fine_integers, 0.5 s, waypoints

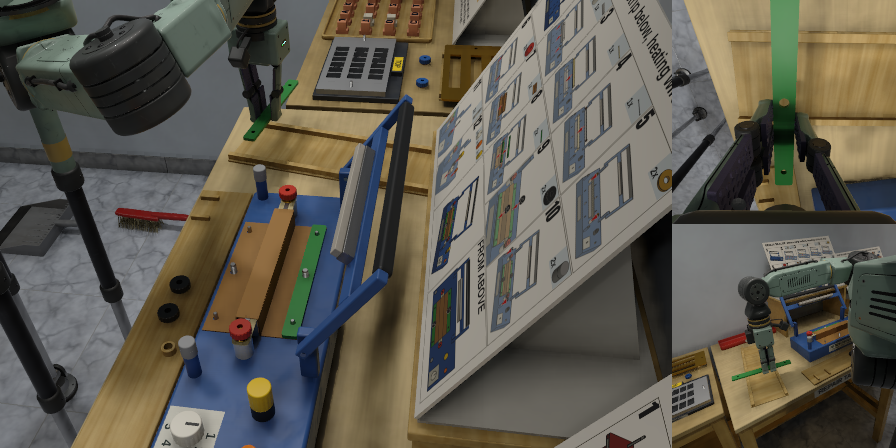R 517 131 93, 0 0 -100, 98 -18 0, 19. Base. Camera 793 -821 660, -13 76 -64, 99 14 -4
51744,13119,9342,24116,20129,98,1895,0,0,0

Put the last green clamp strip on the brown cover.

51973,11818,13864,23720,20619,69,1153,-4,-7,0
